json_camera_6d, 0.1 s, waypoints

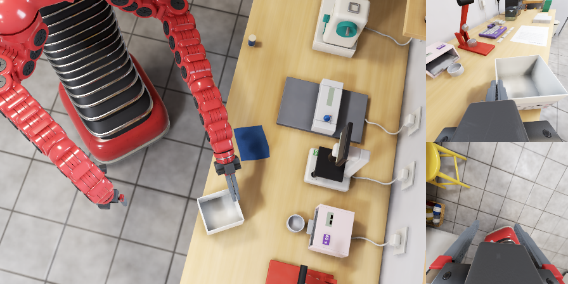R -350 211 1625, -2 32 95, -100 -2 -2, 80. L 77 186 1593, 25 93 27, -95 29 -11, 2. Camera 1657, 2 -32 -95
{"right": {"position": [-0.350, 0.211, 1.625], "rotation": [-0.009, 0.948, -0.318, -1.000, -0.017, -0.020], "gripper": 0.080}, "left": {"position": [0.077, 0.186, 1.593], "rotation": [0.181, 0.224, -0.958, -0.951, 0.288, -0.113], "gripper": 0.002}}

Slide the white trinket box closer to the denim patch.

{"right": {"position": [-0.350, 0.211, 1.624], "rotation": [0.001, 0.948, -0.317, -1.000, -0.007, -0.023], "gripper": 0.080}, "left": {"position": [0.092, 0.168, 1.603], "rotation": [0.205, 0.227, -0.952, -0.939, 0.321, -0.126], "gripper": 0.000}}
